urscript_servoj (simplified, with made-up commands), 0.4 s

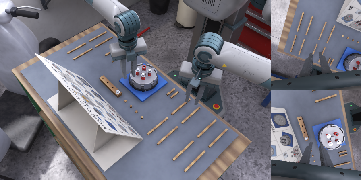R joints 87 14 -88 98 -93 92 19, 567 23 135, 0 0 -100, -91 42 0, 26. L joints 81 57 -76 126 90 -98 98, 488 288 160, 0 0 -100, 50 -87 0, 24. Torso joints 741. Camera 976 531 909, -39 -45 -81, -75 66 -1
right: servoj([1.5194, 0.2379, -1.5303, 1.7045, -1.6222, 1.6076, 0.3271])
right: rq_move(202)
left: servoj([1.4209, 0.9996, -1.3316, 2.1940, 1.5658, -1.7101, 1.7072])
left: rq_move(208)
set_torso([0.741])

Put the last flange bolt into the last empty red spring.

right: servoj([1.5182, 0.2484, -1.5525, 1.6369, -1.6277, 1.5786, -0.7424])
